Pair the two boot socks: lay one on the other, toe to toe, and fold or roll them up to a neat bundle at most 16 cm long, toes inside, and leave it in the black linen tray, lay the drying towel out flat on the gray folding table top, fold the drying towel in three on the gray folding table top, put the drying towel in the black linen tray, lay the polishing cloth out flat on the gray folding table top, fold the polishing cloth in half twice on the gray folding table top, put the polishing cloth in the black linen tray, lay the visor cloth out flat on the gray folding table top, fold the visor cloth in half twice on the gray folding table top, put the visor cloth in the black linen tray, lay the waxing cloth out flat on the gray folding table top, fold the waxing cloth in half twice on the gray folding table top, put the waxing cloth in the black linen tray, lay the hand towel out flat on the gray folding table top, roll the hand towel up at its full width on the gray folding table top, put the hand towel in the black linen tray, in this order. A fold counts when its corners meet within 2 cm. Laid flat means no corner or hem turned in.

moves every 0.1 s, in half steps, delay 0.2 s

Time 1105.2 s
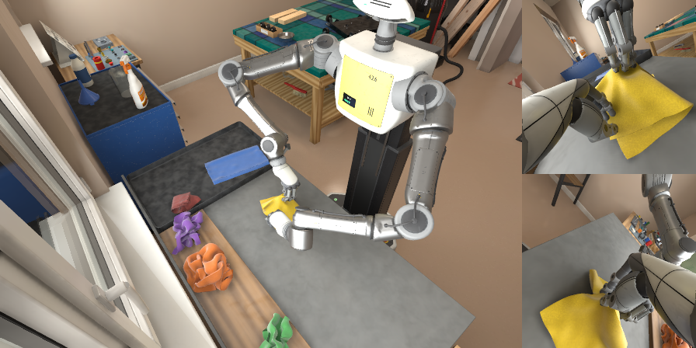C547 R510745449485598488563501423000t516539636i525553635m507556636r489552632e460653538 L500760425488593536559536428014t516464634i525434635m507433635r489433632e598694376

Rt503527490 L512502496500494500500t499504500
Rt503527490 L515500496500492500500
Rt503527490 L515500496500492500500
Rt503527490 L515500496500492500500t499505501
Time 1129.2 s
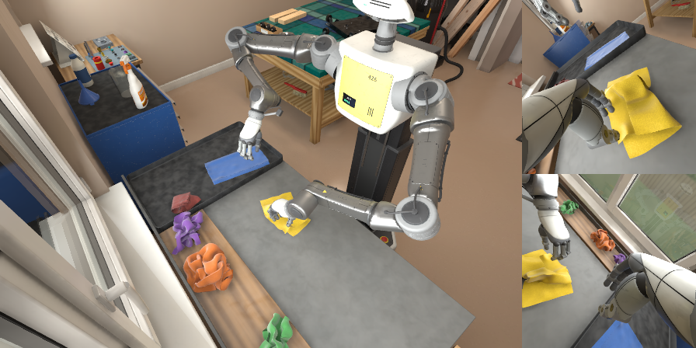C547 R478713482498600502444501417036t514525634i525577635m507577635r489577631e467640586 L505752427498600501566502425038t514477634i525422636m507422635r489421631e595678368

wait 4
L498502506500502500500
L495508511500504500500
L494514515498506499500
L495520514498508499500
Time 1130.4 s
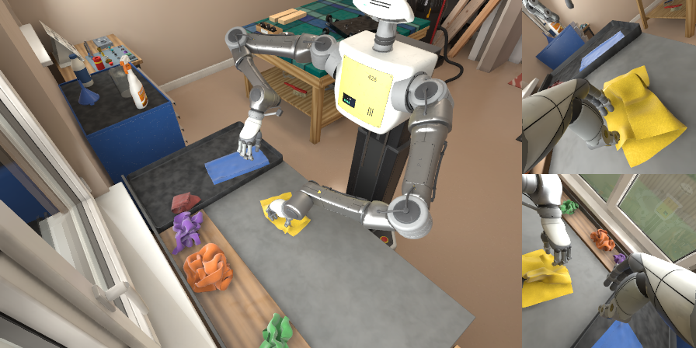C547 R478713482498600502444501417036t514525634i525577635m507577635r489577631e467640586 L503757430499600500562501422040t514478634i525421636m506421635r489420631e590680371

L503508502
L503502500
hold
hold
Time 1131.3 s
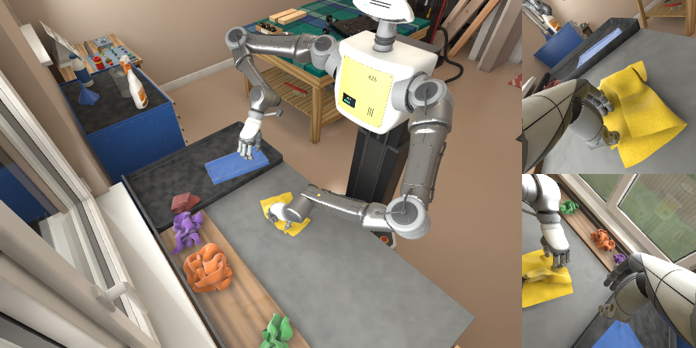C547 R478713482498600502444501417036t514525634i525577635m507577635r489577631e467640586 L503761430499600500562501422040t514478634i525421636m506421635r489420631e590682372

Li500499500
Lm500499501
hold
Li500498500
Lm500498501
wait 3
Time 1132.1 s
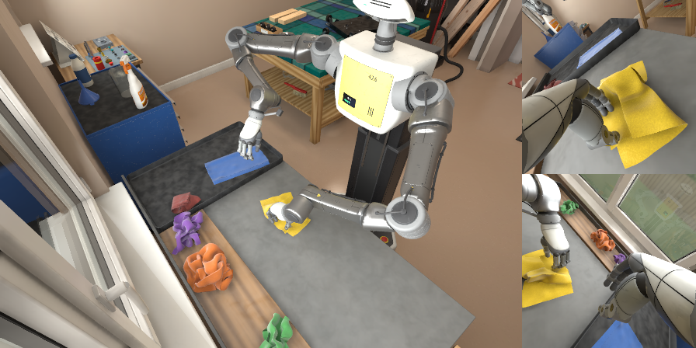C547 R478713482498600502444501417036t514525634i525577635m507577635r489577631e466640586 L503762430498600500562502422040t514478634i525421635m507422635r489420631e590682372

L503506500500500500500
L503506500502500501500m500497501
hold
L503504500
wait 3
Lt500497500i500503500m500503500r500503500
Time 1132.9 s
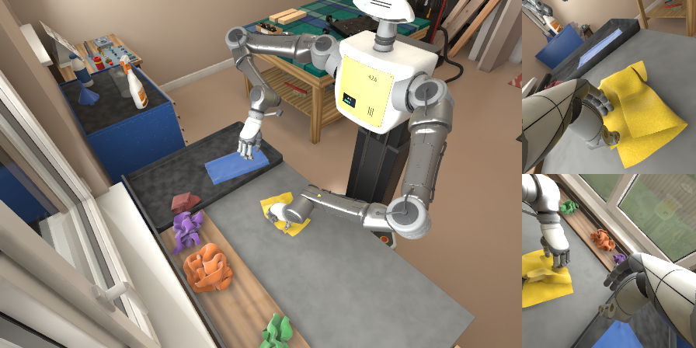C547 R478713482498600502444501417036t514525634i525577635m507577635r489577631e466640586 L503762430497600501562502422041t514478634i525420635m507421635r489420631e591682372

Lt501496500i500504500m500505500r500505500
Li500505500
L504506501t501496500i500505500m500505500r500505500
Lt501496500i500505500m500504500r500505500
Li500505500m500504500r500505500
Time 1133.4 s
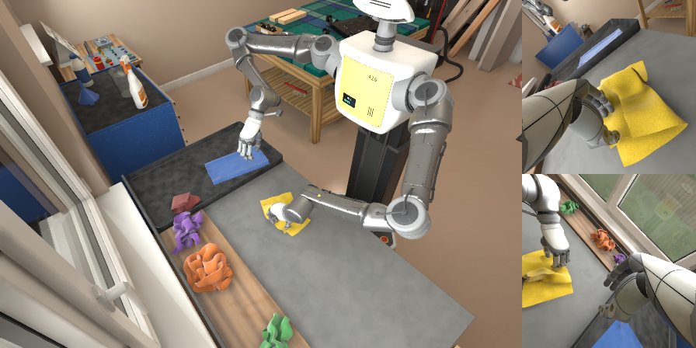C547 R478713482498600502444501417036t514525634i525577635m507577635r489577631e466640586 L503762430497600501562502422035t514476634i525424635m507425635r489425631e591682372

L503504500t501495500i500505500m500504500r500505500
Lt501495500i500505500m500504500r500505500
L504506501t501495500i500505500m500504500r500505500
Lt501495500i500505500m500504500r500505500
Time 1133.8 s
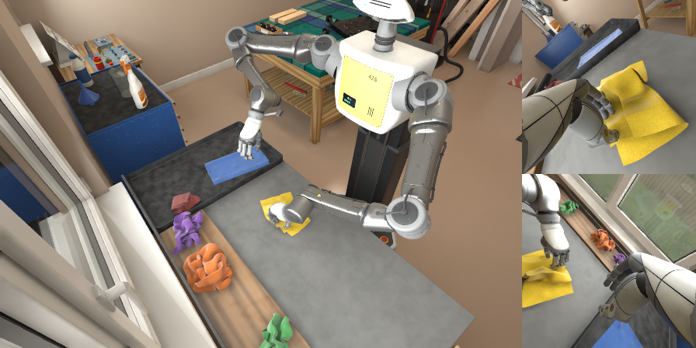C547 R478713482498600502444501417036t514525634i525577635m507577635r489577631e467640586 L503762430498600501562502422027t515474634i525430635m507430635r489431631e591682372

L504504501t501494500i500505500m500504501r500505500
Lt501494500i500506500m500504501r500505500
Lt501494500i500506500m500505500r500505500
L504506501t501494500i500506500m500505500r500505500
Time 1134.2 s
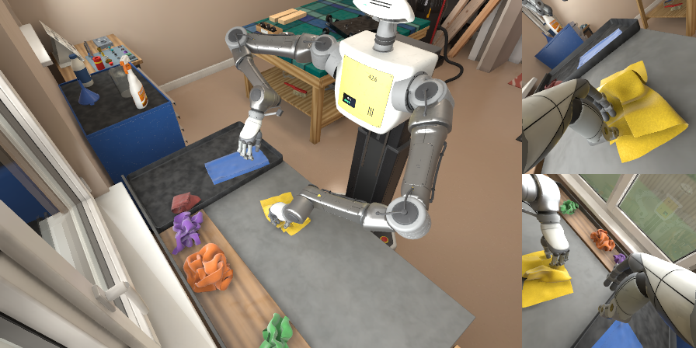C547 R478713482498600502444501417036t514525634i525577635m507577635r489577631e467640586 L503761430498600501562502422018t515470635i525436636m507435635r489438631e591682372

Lt501494500i500506500m500505500r500505500
Lt501493500i500507500m500505500r500505500
Lt501497500i500507499m500506500r500505500
L504506501i499507498m500506499r500504500
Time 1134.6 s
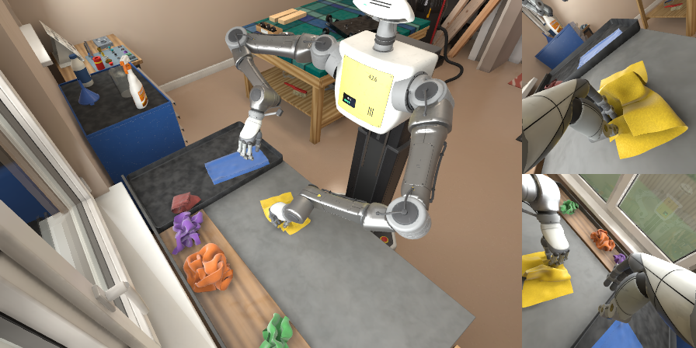C547 R478713482498600502444501417036t514525634i525577635m507577635r489577631e467640586 L503761430497600501562502422008t516466635i525442636m507441636r489444631e591682372

Lm500506500
Lt501491498i499504499m500501499
Lt502486496i498506497m499502498
Lt502483496i498507498
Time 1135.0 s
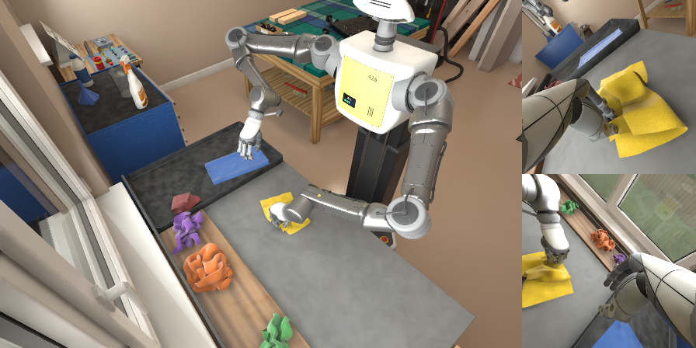C547 R478713482498600502444501417036t514525634i525577635m507577635r489577631e466640586 L503761430497600501562502422003t516465635i525447636m507446636r489448632e591682372

Lt502484496
Lt502483495i498507497m500504498
Lt503478492i497511495m500506497
Lt503476492i496513495
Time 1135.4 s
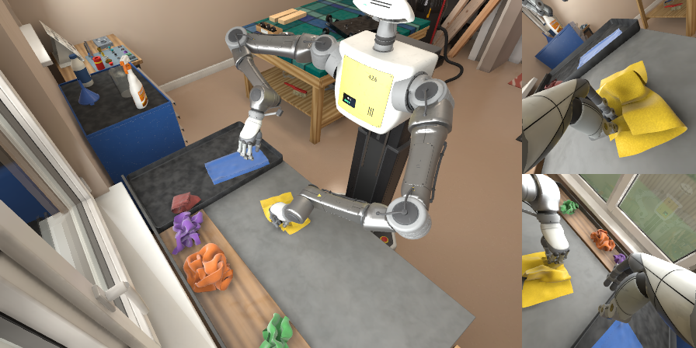C547 R478713482498600502444501417036t514525634i525577635m507577635r489577631e466640586 L503761430497600501562502422001t516463635i525446636m506445636r489448632e591682372

Lt503476492
Lt503476492
Lt503477492
Lt503477491m499507497
L503504500t503477491
L504492498t503477491
L505476496500498500500t503477491
L505454496500494500500t503477491
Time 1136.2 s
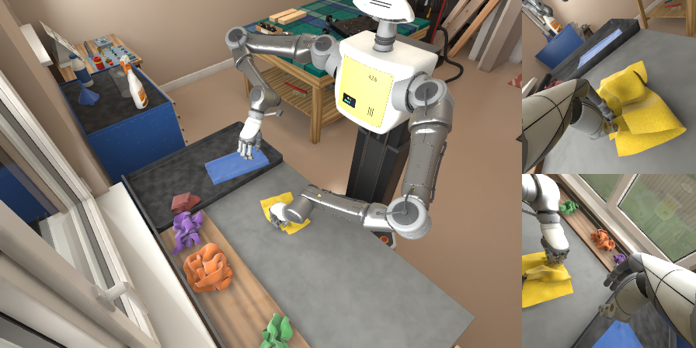C547 R478713482498600502444501417036t514525634i525577635m507577635r489577631e467640586 L503761430497600501562502422000t516462635i523446636m506445636r489448632e591682372

L507438497500490500500t503477491
L507434493498484499500t503477491
L507432490500480500500t503477491
L506434487500478500500t503477491
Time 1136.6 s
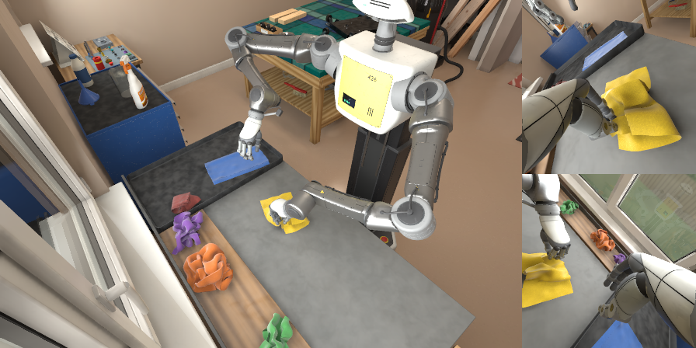C547 R478713482498600502444501417036t514525634i525577635m507577635r489577631e467640586 L504753429498600501565502424000t516462635i523446636m506445636r489448632e593679369

L506434487500476500500t503477491
L506432487500476500500t503477491
L508432486500476500500t503477491
L508430486500478500500t503477491
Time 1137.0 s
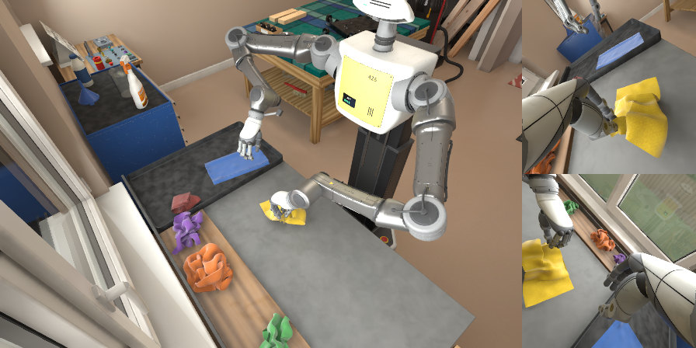C547 R478713482498600502444501417036t514525634i525577635m507577635r489577631e467640586 L505739426498600500577502436000t516462635i523446636m506445636r489448632e599675366

L508430486500476500500t503477491
L506434485501474498500t503477491
L505436482500470500500t503477491
L505436482500468500500t503477491
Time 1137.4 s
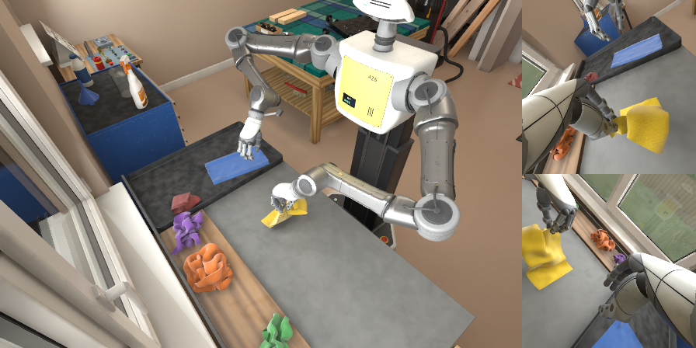C547 R478713482498600502444501417036t514525634i525577635m507577635r489577631e467640586 L506724423498600500587502450000t517461635i523446636m506445636r489448632e603671363

L505436482500468500500t503477491
L505436482500468500500t503477491
L505436482500468500500t503477491e496468492
L505438482498468499500t503477491
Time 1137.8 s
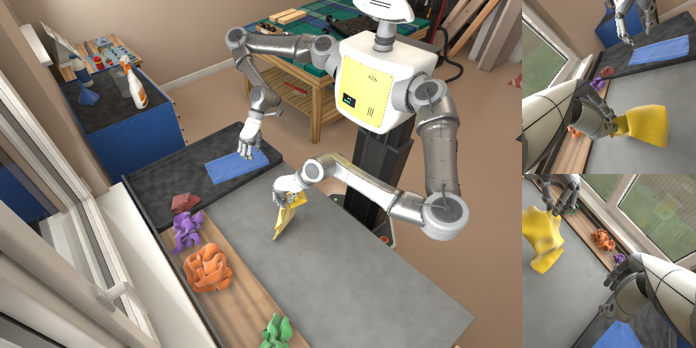C547 R478713482498600502444501417036t514525634i525577635m507577635r489577631e467640586 L507711419498600500596502472000t517461635i523446636m506445636r489448632e605667362

L504438481498468499500t503477491
L502438480500468500500t503477491
L502438477500468500500t503477491
L503440475498468499500t503477491
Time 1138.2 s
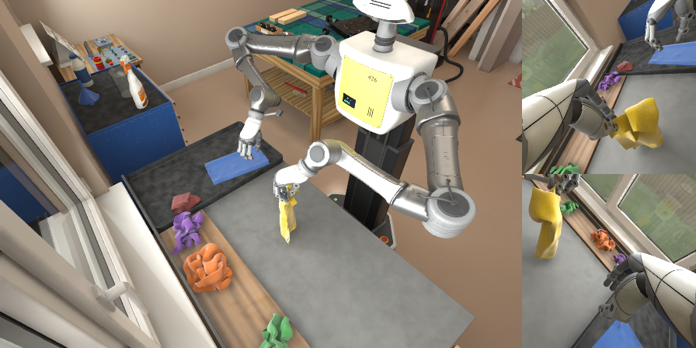C547 R478713482498600502444501417036t514525634i525577635m507577635r489577631e467640586 L507698415498600499600502495000t517461635i523446636m506445636r489448632e604660360

L502438477498468499500t503477491
L502440477498468499500t503477491
L501440474500468500500t503477491
L504442473500468500500t503477491
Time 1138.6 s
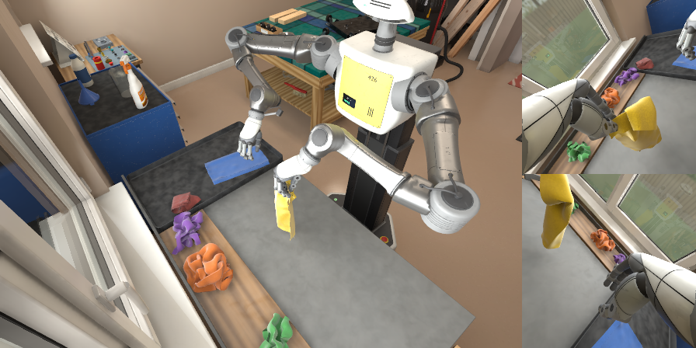C547 R478713482498600502444501417036t514525634i525577635m507577635r489577631e467640586 L507685410498600499598502519000t517461635i523446636m506445636r489448632e602653359

L504442473500468500500t503477491
L504442473498468499500t503477491
L503442475498470499500t503477491
L500452478498476499500t503477491
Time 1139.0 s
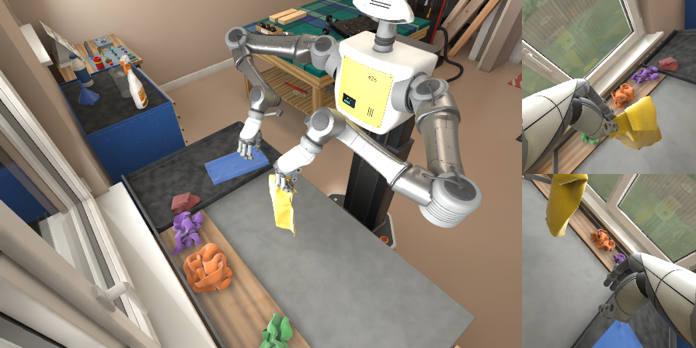C547 R478713482498600502444501417036t514525634i525577635m507577635r489577631e467640586 L507673404498600499591502542000t517461635i523446636m506445636r489448632e600646359

L500466483498480499500t503477492
L501482491t503477492
L502492497t503477491
Lt503477491
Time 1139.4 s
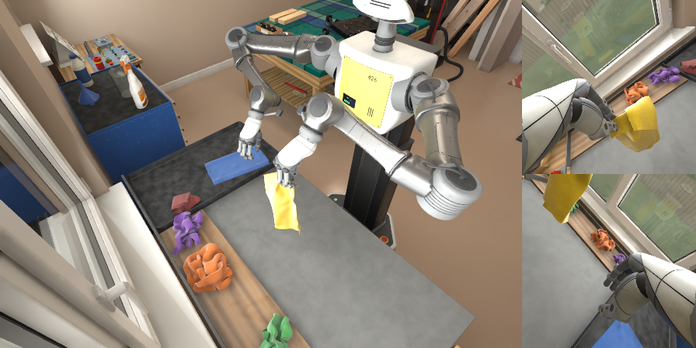C547 R478713482498600502444501417036t514525634i525577635m507577635r489577631e467640586 L507663399500600498581501558000t517461635i523446636m506445636r489448632e597639360

Lt503477491
Lt503477491
Lt503477491
Lt503477491
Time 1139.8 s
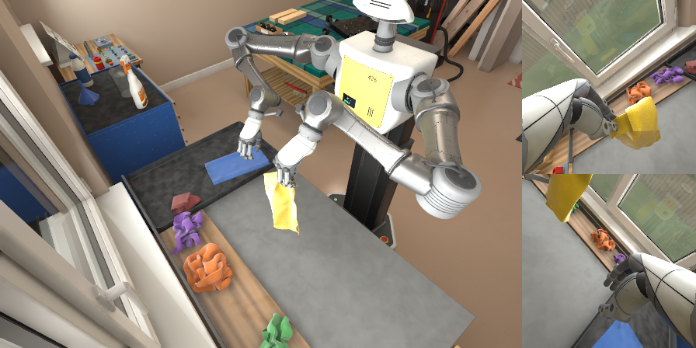C547 R478713482498600502444501417036t514525634i525577635m507577635r489577631e467640586 L507663398500600498581502559000t517461635i523445636m506445636r489448632e596639360

Lt503477491
Lt503477491
Lt503477491
Lt503477491
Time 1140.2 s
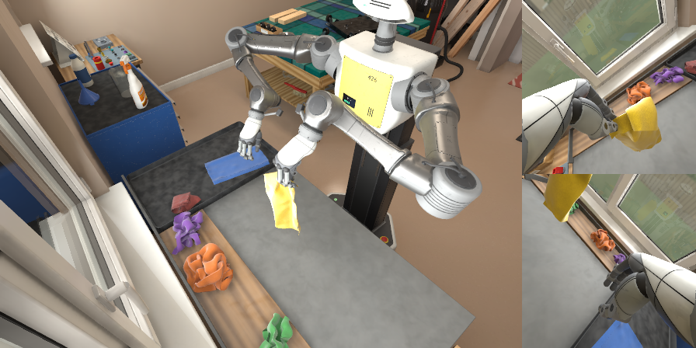C547 R478713482498600502444501417036t514525634i525577635m507577635r489577631e467640586 L507663398500600498581502559000t517461635i523445636m506445636r489448632e596639360

Lt503477491
Lt503477491
Lt503477491
Lt503477491
